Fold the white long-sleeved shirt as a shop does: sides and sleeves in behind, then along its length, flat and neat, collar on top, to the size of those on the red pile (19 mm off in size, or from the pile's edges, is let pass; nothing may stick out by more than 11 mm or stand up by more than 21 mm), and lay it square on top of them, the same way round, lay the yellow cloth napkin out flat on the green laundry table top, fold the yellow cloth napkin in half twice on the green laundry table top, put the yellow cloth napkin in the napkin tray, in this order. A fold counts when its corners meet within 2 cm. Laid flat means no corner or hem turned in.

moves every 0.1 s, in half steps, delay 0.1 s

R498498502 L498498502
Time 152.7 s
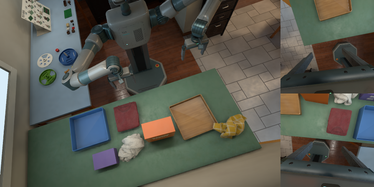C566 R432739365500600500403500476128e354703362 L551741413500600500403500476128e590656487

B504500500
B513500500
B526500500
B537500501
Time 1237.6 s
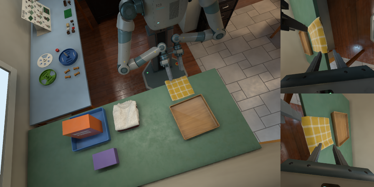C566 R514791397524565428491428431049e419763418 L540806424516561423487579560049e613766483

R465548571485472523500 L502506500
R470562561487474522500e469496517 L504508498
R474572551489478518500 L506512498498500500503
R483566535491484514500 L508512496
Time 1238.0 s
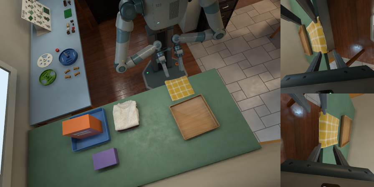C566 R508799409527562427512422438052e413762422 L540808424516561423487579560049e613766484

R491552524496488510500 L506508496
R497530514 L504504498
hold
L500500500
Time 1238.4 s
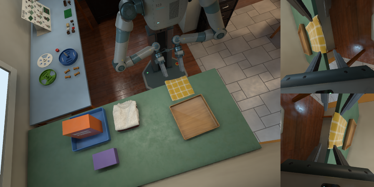C566 R505809413529561427523421443052e411762424 L541809423516560422488580559052e614766484

hold
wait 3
R502500500
hold
hold
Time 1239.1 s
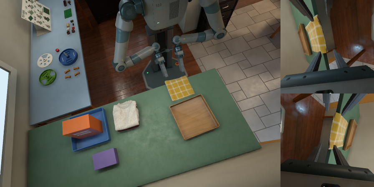C566 R506809413529562427523421443052e411762424 L541810423516561422487580559052e615766484

hold
R502500498500500500503 L500500498500500500503
R506504492500500500510 L500502492500500500510
R511510482 L505510482
R515516475498500500519e515498481 L505516474502500500508
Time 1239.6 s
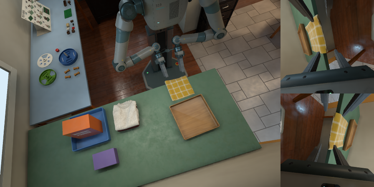C566 R506810413529562427523421443052e411762424 L541810423516561422487580559062e615766483

R517516469 L507518466
R517514467500500500523 L505516462502500502506
R515512465500500500500 L507512462e505492472
R513508464 L507510462
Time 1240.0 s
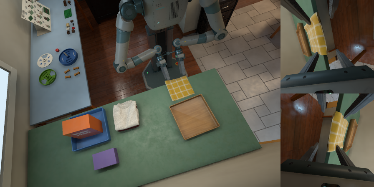C566 R509813407529561426523421443076e414762421 L542813417516561423487579560076e615765480

R514506460 L510506460500500500500
R512504460 L508504460
R512500460 L508502460
R509498462 L507500464
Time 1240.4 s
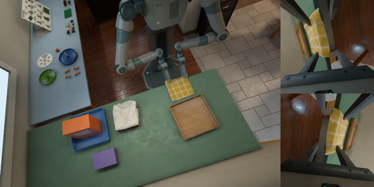C566 R511814401529561426523421443076e415761418 L544815410516562423487579560076e616764476

R509498468 L507498470
R505500478 L505498480
R502500490 L502498490
hold
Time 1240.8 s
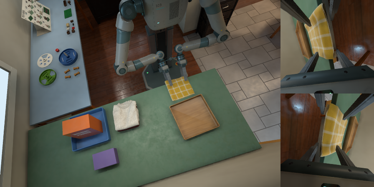C566 R513814395529561426523421443076e415760415 L545815404516562423487579560076e617763473

L500498500
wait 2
L500496502
R498496502500500500496 L500496504500500500496
R498494504e500496492 L498494504
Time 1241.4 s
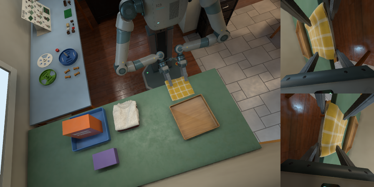C566 R513814394529561426523421443076e415759414 L545814404516562423487579560075e617763473

R498492506500500500491 L498492506500500500494
R498490508 L498490506
R498490508500500500492 L498488508500500500492
R496488508 L500488508e502498494
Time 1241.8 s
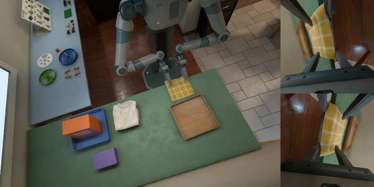C566 R513813395529561427523421443058e415759414 L545813404516562423487579560058e617763473

R496488508500500500493 L500490508500500500493
R496490508 L500490506
R498490508500500500492 L498492506500500500492
R498490508 L498490506
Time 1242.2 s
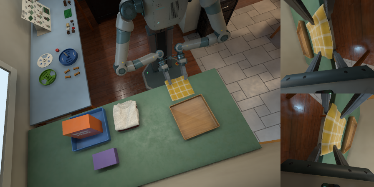C566 R512812396529561427523421443043e415759414 L545812405516562423487578561043e617763473

R498490506500500500493 L498490508500500500493
R498490506 L498490506
R498492506498500500494 L498492506498500500494
R498492506 L498492506
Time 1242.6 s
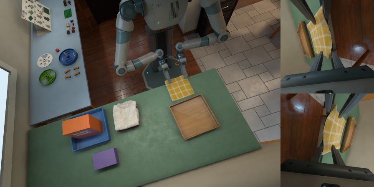C566 R512810397529562427523421443030e414759414 L545810406516562423487578561030e617763473

R498494506500500500495 L498492506500500500495
R498494504 L500494506
R498496504 L500496504
hold
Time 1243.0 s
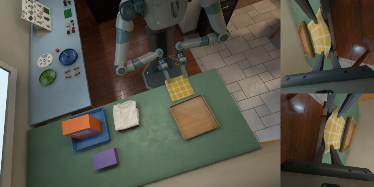C566 R512809398529561427523421443025e414759415 L544809407516562423487578561025e617763473

hold
R500498502500500500497 L500498502498500500497
hold
hold
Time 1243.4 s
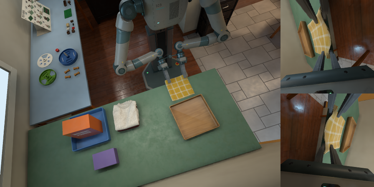C566 R511809398529562427523421443022e414759415 L544809407516562423487579560022e617763474

hold
L498498502
R500498502498500500497 L498496504500500500497
R500498504498500500507 L498496508
R498500506500500500497 L498496508500500500497
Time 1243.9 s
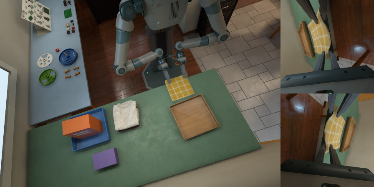C566 R512809398529561427523421443019e414759415 L544809407516561423487579560019e617763474

L498498508
R498500504500500500497 L500500506500500500497
R498500504
R498502506500500500496 L502502504500500500497
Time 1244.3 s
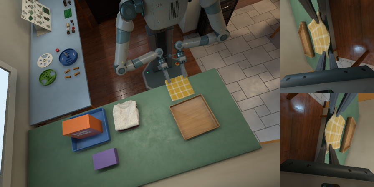C566 R511809398529561427523421443013e414759415 L544809408516562423487579560013e617763474

R498504506 L500502504
R498504506500500500497
L498502502
R500500504500500500503 L500504502500500500497
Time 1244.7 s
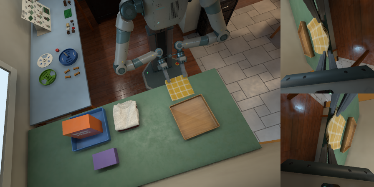C566 R511810399529561427523421443004e414760416 L544809409516562423487579560010e617763475

R500500504 L500504504
R500502504 L500502504500500500497
hold
L500500502500500500503
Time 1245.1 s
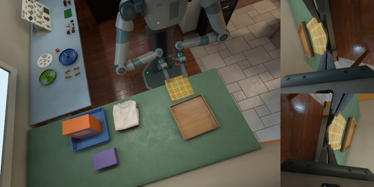C566 R511810399529561427523421443005e414760416 L544810409516562423487579560004e617763475

hold
R500498502500500500495
L500498502
hold
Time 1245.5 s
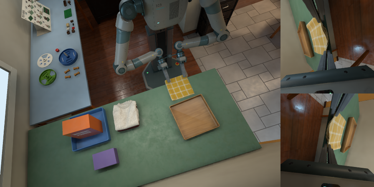C566 R511810399529561427523421443004e414760416 L544810409516562423487579560004e617763475

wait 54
R498494502 L500494502
R498488502 L500488502
R498478500502500502500 L500478502502500498500
R500470500504500502500 L500470502
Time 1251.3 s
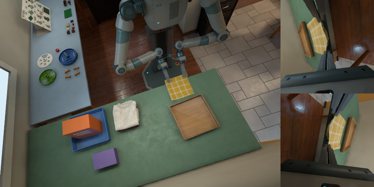C566 R511809400529562427523421443004e414760416 L544809409516562423487579560004e617763475

R502464500e507492482 L500466500504500500500e501496486
R502460500504500500500 L500464500504500500495
R502458496504500502500 L502462498504500500500
R502458492506500502500 L500462496504500502500
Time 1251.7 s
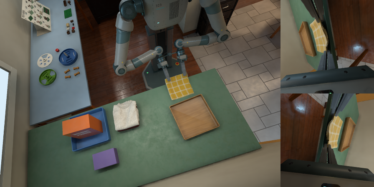C566 R511803399529564428524423441004e414759414 L544803409516563424487577562003e617763473

R502460490506502502500 L500460492506500502500
R504462488 L502460488
R505464486504500502500 L503462486504498500500e499494472
R505466486504500502500 L501464486504498500500
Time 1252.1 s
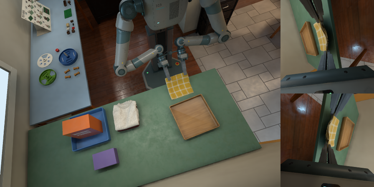C566 R512796397527566430524425438004e415757411 L545797407515566426486575565003e617762471

R504470488504500500500 L501470486504500500500
R502478492 L500480490
R500486496502500500500 L502488496502500500500
R500492498
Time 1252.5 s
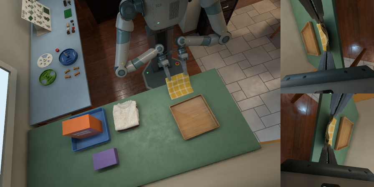C566 R512792395527568432525427437004e416756408 L545792405515568428486574566003e617761467

hold
hold
R500500502
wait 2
R502492500 L500490498
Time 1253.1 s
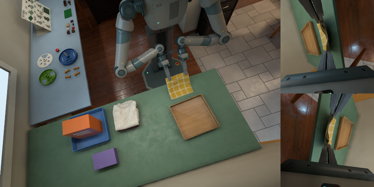C566 R512792395527568432525427436004e417756408 L545792405515568428486573566003e617761466

R502482494502500502500 L502480492502500502500
R505466486506500502500e513486470 L507466482506500502500
R507454476510500502500 L511454474510500504500
R509444470510498502500 L515444469512498504500
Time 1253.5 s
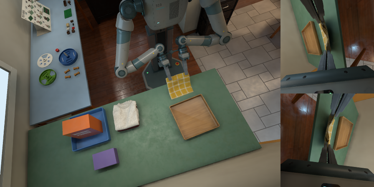C566 R513788393527570434525429435004e418755406 L546788403514570430485572568003e617760464

R509440468512498504500 L515438465512498504500
R511438466510498504500 L515438465510498504500
R515440465510500504500 L513440464510498502500
R517440463510500502500 L513442464510498502500e500472442
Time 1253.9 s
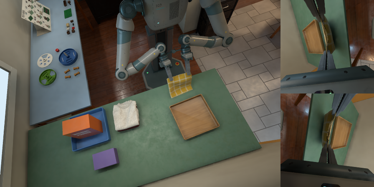C566 R515778387526575439528434430004e421751398 L548778396513575435482566573003e618757457

R516440459510500502500 L511446462510498502500
R514440454508500502500 L512446458508500502500e511456432
R512444452508500502500 L512448458508500502500e523436419
R512446452508498502500 L516450457508498502500
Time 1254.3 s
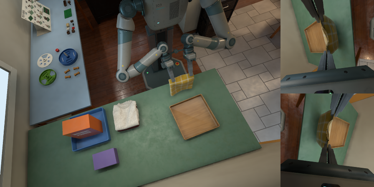C566 R518768379525579443529438427004e426745390 L551769389512578439481562576003e618752446

R512448450508498502500 L516452455508498502500e520442439
R514450450506498502500 L516454453508498502500
R518454449506500502500 L516452449506500502500e520444451
R518460445506500502500 L516456447506500502500e530428447
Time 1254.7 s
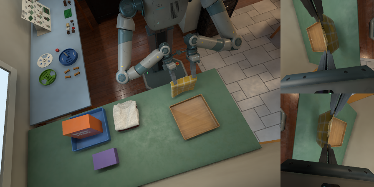C566 R520759370524582447530442424004e429738383 L553761381511581443479558579003e621742435

R520464443506500502500e508446456 L516460443506500502500e538410443
R518474441504498500500e496434454 L516470439506498502500e538410451
R516482439502498500500 L516480437e533422463
R516488435502498500500 L516486435
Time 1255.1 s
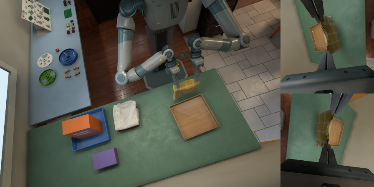C566 R524754360523584450531445423004e431730376 L556755370511583446478555581003e626728425

R517490433 L516488435
R519488431 L519488433500500502500
R519488429500498500500 L521488431500498502500
R519488427 L521492431
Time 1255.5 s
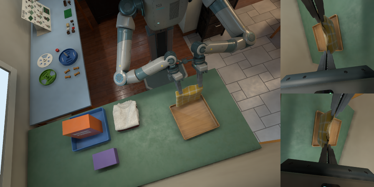C566 R527753348523584451532446422004e431724372 L560753358511584447478554581003e629720422

R519492429 L519496431500498500500
R521494431 L521496433
R523498433500498500500 L522496435500500500500
R523500433 L526496437
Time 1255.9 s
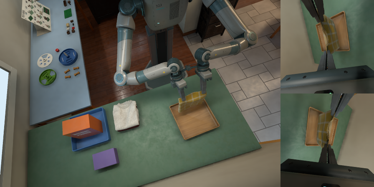C566 R530752335523585452533447422004e433720370 L563753346511584448477554581003e628717419

R524500435 L526496435
R524500435 L525500433
R524502435e532496493 L523504433
R522504435 L523508433500498500500
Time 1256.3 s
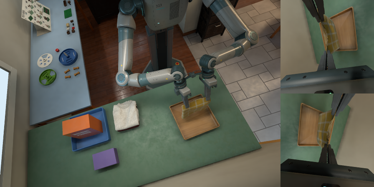C566 R535752323523585452534447422004e437717368 L568753334511585448477553581003e628714417

R522506437 L522508435
R522508437 L522508435e479500485
R522510439 L520508439
R518510449 L516508451
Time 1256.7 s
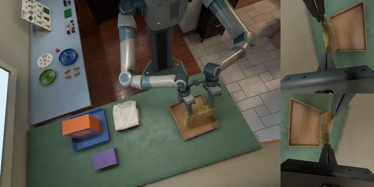C566 R539754311523585453534447422004e443716367 L572755322511585448476553582003e625713414

R511506462 L513506466
R505502480 L507500482
R500498492 L502498494498500500500
hold
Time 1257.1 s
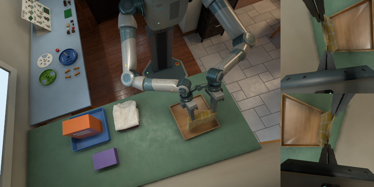C566 R541756304523585452534447422004e446715366 L574756315511585448476553581003e623713413

hold
hold
hold
hold
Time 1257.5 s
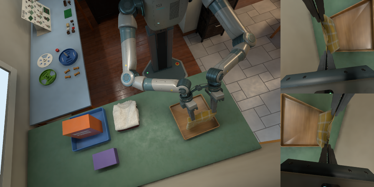C566 R541755304524584452534447422004e446715366 L574756315511584448476554581003e623713413

hold
hold
hold
hold
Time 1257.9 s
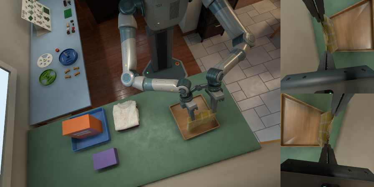C566 R541756304524585452534447422004e446715366 L574756315511584448476553581003e623713413

hold
hold
hold
hold
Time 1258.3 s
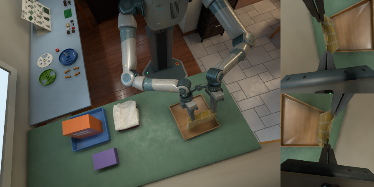C566 R541756304524585452534447422004e446715366 L574756315511584448476553581003e623713413

hold
hold
R500500498502498500500 L500498498
R502502492 L500502492
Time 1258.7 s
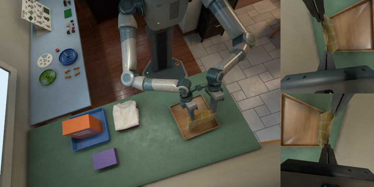C566 R541756304524585452534447422004e446715366 L574756315511584448476553581003e623713413

R507508482 L503506482
R509514476500500498500 L505512476
R509520476 L507516476
R507526482 L509522480500500498500
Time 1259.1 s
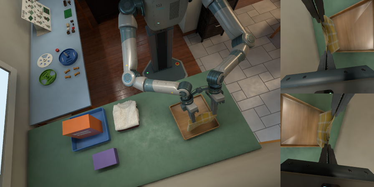C566 R542758301524585453534447422004e448714366 L575758312511585448476553581003e622713412

R507530486 L507528486
R505534486500500500500 L504532490
R502534490 L502536494
R502536498 L500536498498500500500
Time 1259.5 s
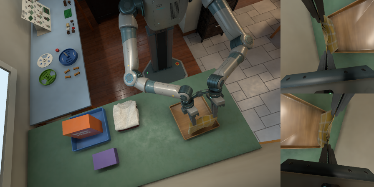C566 R543763298524585453534447422004e450716366 L576763309512585448476553581003e620714411

R500536508498500498500 L498536504
R495536516496500498500 L496536512496500500500
R491530520494500498500 L491530518494500498500
R489526524 L491526524494500498500
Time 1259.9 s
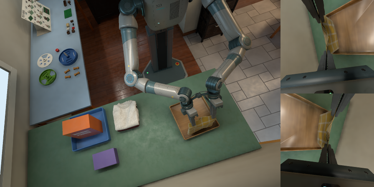C566 R543770298525584452533446423004e450720368 L576770310512584447477554581003e619718413

R489522528494500498500 L489524530494500498500
R489518530494500498500 L489522532494500498500
R489518534494500498500 L487520534494500498500
R487516534494500498500 L487518532494500498500
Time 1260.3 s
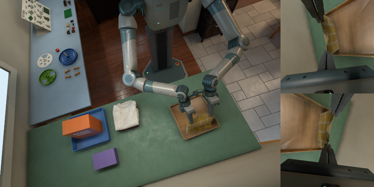C566 R542774303526582449533443425004e446724371 L574774314513582444477558578003e620722417

R487520534 L487518532494500498500
R487522534496500498500 L489522532
R491524532494500498500 L489522532496500498500
R491526532 L489524532496500498500
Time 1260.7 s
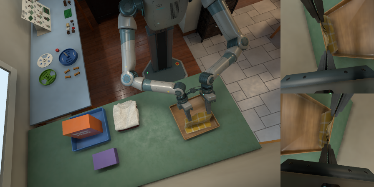C566 R539778308527580447532440426004e442728374 L572778319514580441478560577003e621726420

R491524532494500498500 L489524532494500498500
R489524532 L491524530494500498500
R489522532494500498500 L491524530
R489522532 L491524530496500500500
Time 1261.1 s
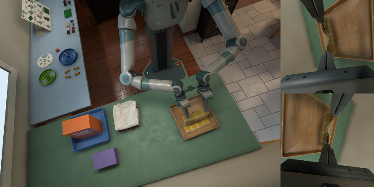C566 R538783313528578444531438428004e438733377 L570783324515578439479563575003e622730424

R489522530496500500500 L491526530496500500500
R489524530496500500500 L491528530494500498500
R489526528 L491526528
R489528526496500498500 L489526528496500498500
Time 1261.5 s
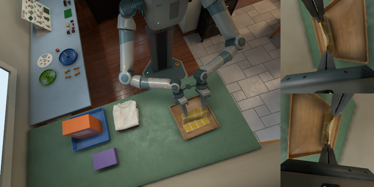C566 R536787318528577442531436430004e435737381 L569787329516576437479565573003e622734428

R489526526496500498500 L489524526496500498500
R491524524494500498500 L489526526496500498500e499516514
R491524524 L491524526496500500500
R491522522496500498500 L491520526496500500500
